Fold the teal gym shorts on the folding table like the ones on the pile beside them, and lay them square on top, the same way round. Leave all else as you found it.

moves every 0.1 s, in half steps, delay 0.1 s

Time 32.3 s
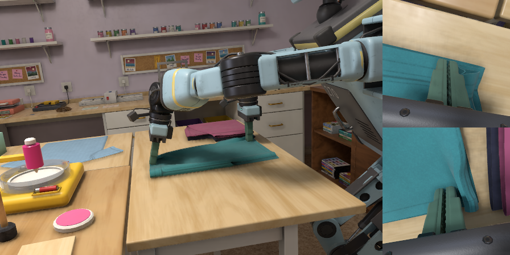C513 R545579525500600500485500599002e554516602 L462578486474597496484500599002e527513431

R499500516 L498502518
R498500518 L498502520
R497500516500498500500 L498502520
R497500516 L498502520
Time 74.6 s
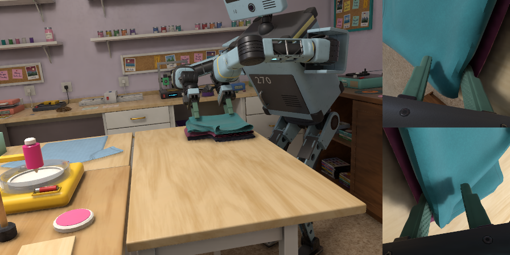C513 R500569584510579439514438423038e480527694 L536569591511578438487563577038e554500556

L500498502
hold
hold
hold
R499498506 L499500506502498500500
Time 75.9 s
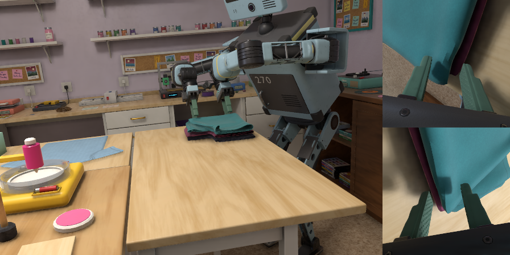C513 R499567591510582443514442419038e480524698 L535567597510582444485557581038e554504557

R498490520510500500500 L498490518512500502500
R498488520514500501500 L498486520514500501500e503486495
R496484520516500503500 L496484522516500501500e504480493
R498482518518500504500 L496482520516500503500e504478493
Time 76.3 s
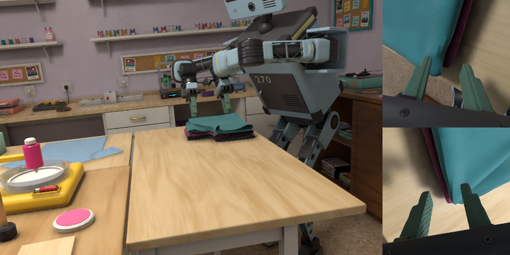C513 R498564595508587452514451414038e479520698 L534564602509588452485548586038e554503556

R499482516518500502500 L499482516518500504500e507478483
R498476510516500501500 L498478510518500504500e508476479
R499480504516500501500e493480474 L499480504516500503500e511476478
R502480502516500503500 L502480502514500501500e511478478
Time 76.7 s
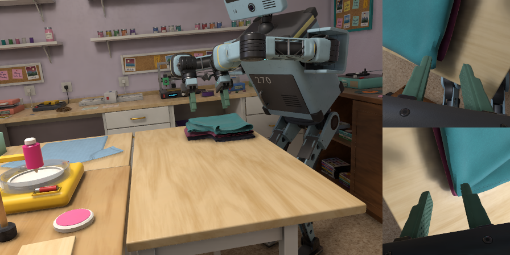C513 R498560599507593463515463408038e478516695 L534560605506593464483537592038e556497553

R498474498514500503500 L498476500514500503500
R502484500512500500500 L500482500512500502500e513488478
R500482500510500502500 L500482500510500500500e510488482
R502482500510500502500 L500482500510500500500
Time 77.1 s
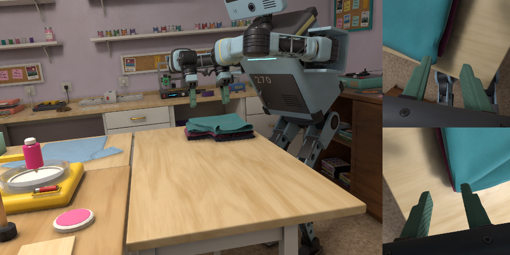C513 R498556599505596472516472405038e477512689 L533556605505596473483527595038e558494548

R500482500510500502500 L500482500510500502500
R500486500508500502500 L500486500508500502500
R500486500506500501500 L500488500
L500492500502500500500
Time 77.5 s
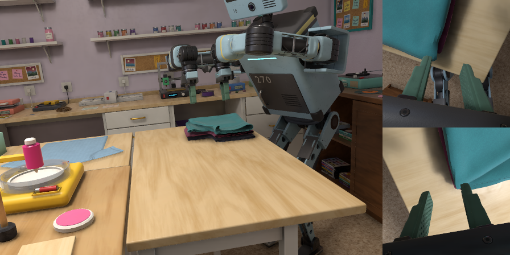C513 R498552599503598479516478404038e477508685 L533552605504598479483521596038e560492545

R500498500
hold
hold
R504500491502500498493 L500500490502500502493
R508500481 L502500480501500504500
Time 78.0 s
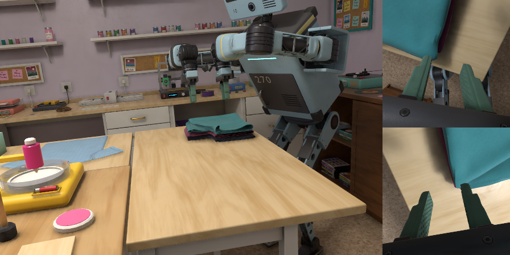C513 R498551599503598480516479404038e477508684 L534551605504598480483520596038e560492544

R511500474502500498493 L504502472501500506493
R512502472502500498500 L504502468503502507500
R514502468504500499493 L503500464503502507493
R518502463505500497500 L504500458502502509500
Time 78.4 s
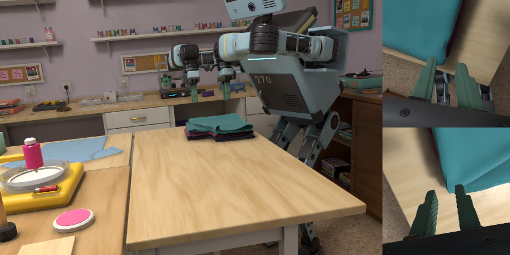C513 R500551594505598481516481403024e477508678 L534551599499598481483518597026e564492538

R521500457505500497496 L505502454504500511494
R522502453507500497500 L506502450504500511500
R522502451507500497500 L504502448504502513500
R522504451507500497500 L504504448504502513500
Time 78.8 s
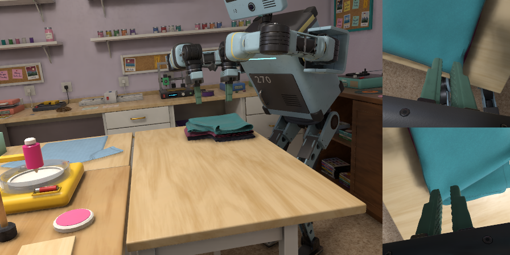C513 R504552585507599486516485402013e479507666 L535552590492598484482514597013e571493528

R524504450507500497500e518494438 L504504448504502513500
R527504448507500497500e520492439 L505504446504502513500
R527504448505502497500e522496443 L505506444504502513500e556506452
R524506450507502497500 L503506445504502513500e558504454
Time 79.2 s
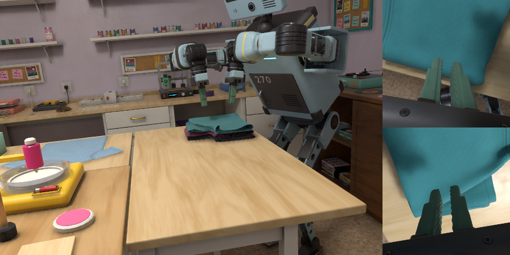C513 R510552574509599491516490402013e483506652 L536552578481597487483510598013e582495517

R524504452507500497500 L502504447503502515500
R526506452507500497500 L504508450504502513500
R524510454505500497500 L503512452504502511500
R521516455502500498500 L503514454502500511500
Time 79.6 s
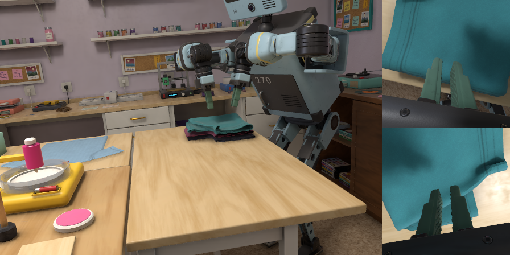C513 R515554563511599497515495401013e490507639 L537554566471595490483505598013e596497507

R520520459502500498500 L502520458502500509500
R522522462502500498500 L502524462502502509500
R519524465502500498500 L501526465500502508500
R516524469502498498500 L502526470501500506500
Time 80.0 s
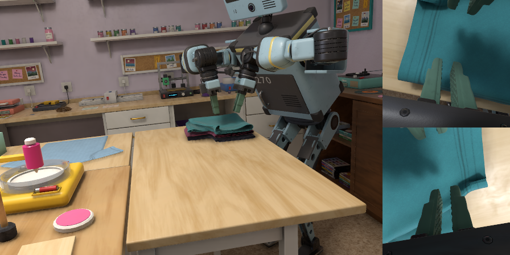C513 R520558554513599499515497401013e497509630 L538558557464593492484502599013e607502502

R514524472502498498500 L501524474501500506500
R513522476502500500500 L501522476501502506500
R512516482502500500500 L500516480501502504500
R509512485 L501514484502500502500
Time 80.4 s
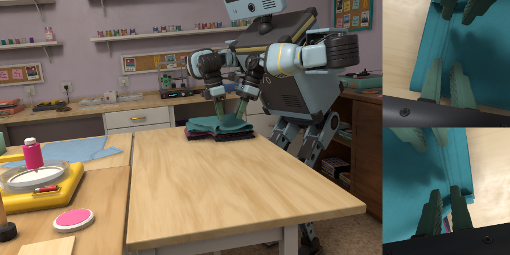C513 R524563548514599502515499401013e503511623 L538563551460591493485501599013e614506500

R504508491 L502508492
L500502498500500502500
hold
L500500500
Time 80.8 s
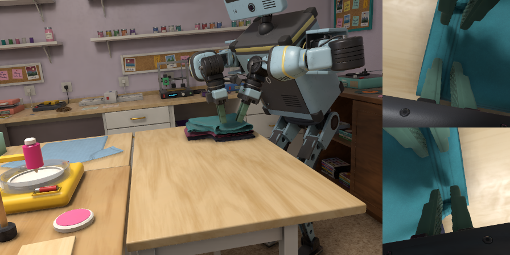C513 R525565545514599502516500401013e506512621 L538565549458591494485500599013e617508499

hold
R500504500 L500504500
R500510500e500498500 L500508500
R500514500 L500512500
R500516500500502500500 L500514500
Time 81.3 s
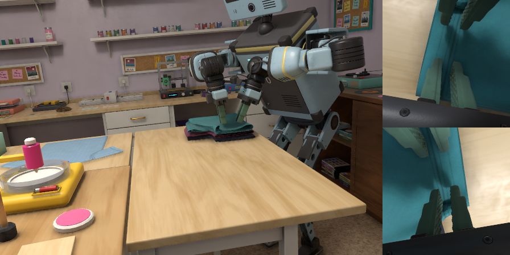C513 R525566545514599502516500401013e506512621 L538566549458591494485500599013e617508499

R502518498 L500516498
R502516498 L500514498500498500500e498502502
R502514498 L500512500e498498500
R500512500 L500508500
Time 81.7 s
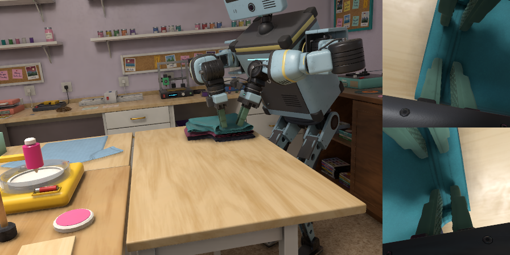C513 R526569545514599502515500401013e506514621 L539569549458591494484500599013e617510499

hold
R500502500 L500502500
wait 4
L500502500
hold
L500502500
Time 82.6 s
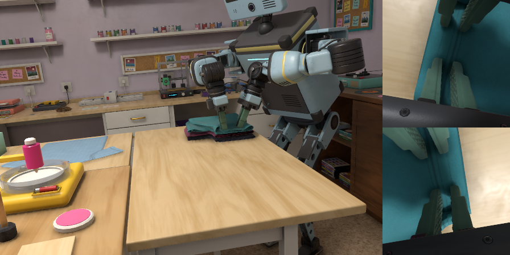C513 R526571545514599502515500401013e506515621 L538570549458591493484500599013e617510499

L500502500
hold
L500504500
hold
L500502500
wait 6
R498500500
R496500499
R492500498
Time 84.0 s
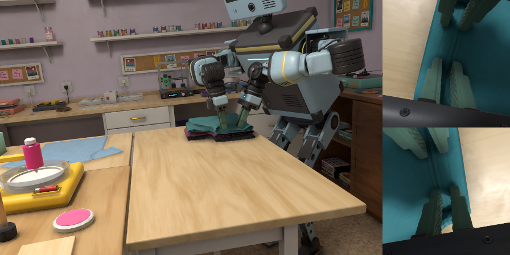C513 R525571545514599502515500401013e506515621 L539571549458591493484500599013e617510499

R490500498502500502500
R490500498
R490500498500500502500
R488500498499500504500
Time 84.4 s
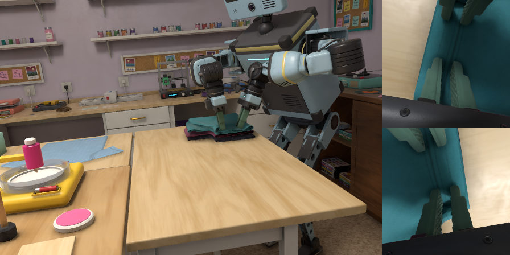C513 R524571545513599503515501401013e507514620 L539571549458591493484500599013e617510499

R486500497
R489500496500500502500
R487500495499500504500
R486500497
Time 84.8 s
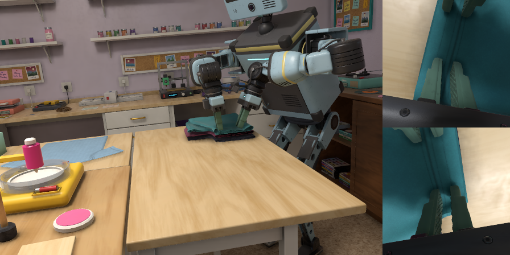C513 R521571544511599502515500401013e507514620 L538571549458591493484500599013e617510499

R486500497500500502500
R486500497500500502500
R488500498
R490500498500500502500
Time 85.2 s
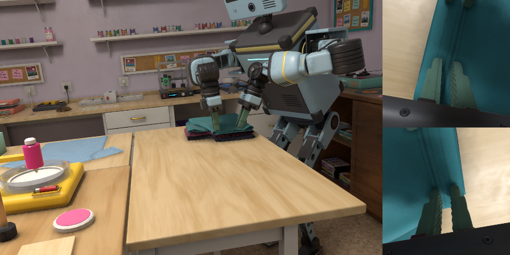C513 R518571543509600502515500401013e507514620 L538571549458591493484500599013e617510499

R492500498499500504500
R494500499
R494500499
hold
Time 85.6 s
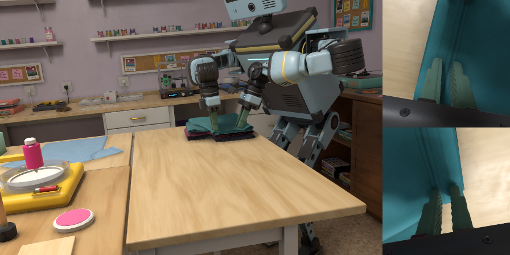C513 R517571543507600501515500401013e507513620 L539571549458591493484500599013e617510499

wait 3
R500502500
R500504500
R498506500
R498506500
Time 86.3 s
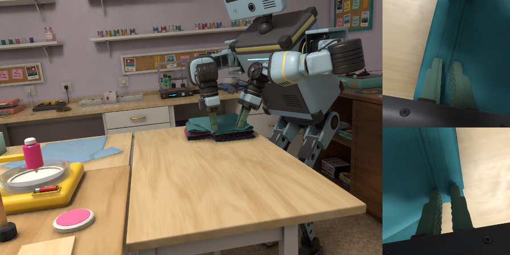C513 R516571543507600501515500401013e507513619 L539571549458591493484500599013e617510499

R500506500
hold
R500504500
R500506500
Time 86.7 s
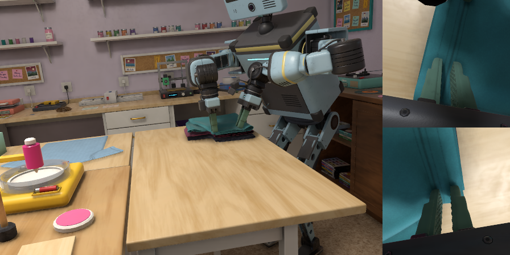C513 R516572543507600501515500401013e507514619 L539571549458591493484500599013e617510499

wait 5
R500504500
hold
hold
R500496500 L500496500
R500488500 L500490500
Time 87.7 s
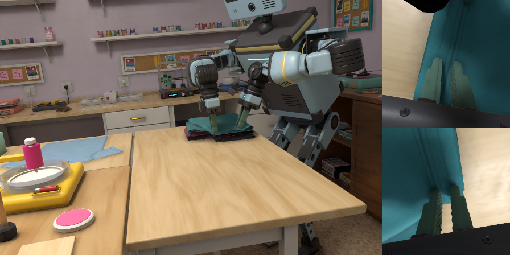C513 R516572543507600501515500401013e507514620 L539571549458591493484500599013e617510499

R500480500 L500484500
R500474500 L500480500500502500500
R500470500500498500500 L500476500
R500468500 L500472498
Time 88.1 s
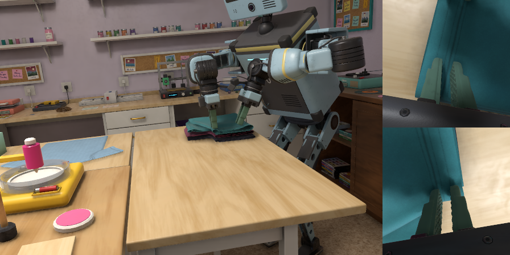C513 R516568543507600501515500401013e507512620 L539567549458591494485500599013e617509499

R497468504 L503470496501500496500
R492468509 L505470495502500490500
R489470516 L510472492502500490500
R486472522 L513474488502500490500
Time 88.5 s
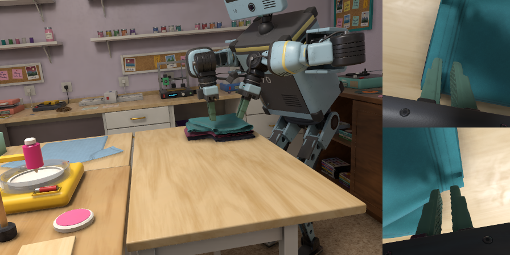C513 R515561544507600501516500401013e506509620 L540561548462592495485500599013e617505499

R481474525 L515476485502500490500
R481480525 L515478485500500492500
R483484523 L513482488499500494500
R488488518 L510488490501500496500
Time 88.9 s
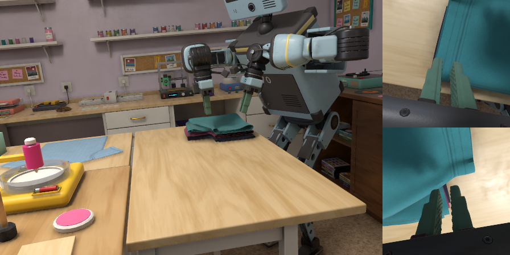C513 R511555550507600501516500401013e501507625 L543555545468595495485500599013e620502499

R494494509 L505494493500500498500
L502498498
hold
hold
R500496512500500502540e490490510 L506496499500500498540
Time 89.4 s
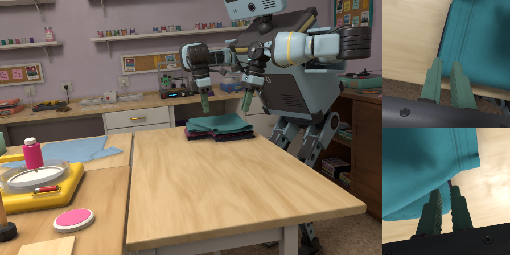C513 R510554551507600501516500401013e499506627 L544554544469595495485500599013e622501499

R497492524500500502540 L513492496501500496540e508490500
R495488536500500500540 L519488496501500496540e515484499
R494486542500500500540 L524486494501500496540e521490496
R492484549500500502540 L528484493501500494540
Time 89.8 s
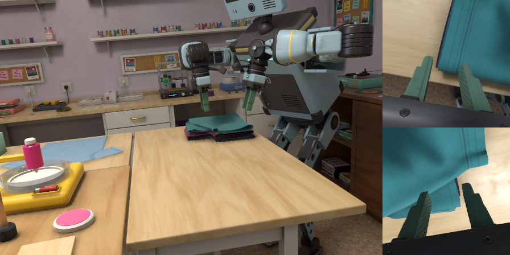C513 R509553556506600501516500401048e495505632 L546553543471596496485500599043e623499499

R493480556502500502540 L532482492501500494540
R492478562502502502533 L536478493501500494539
R491476566 L538476491500500492500
R490476569500500502500 L538476491500500492500
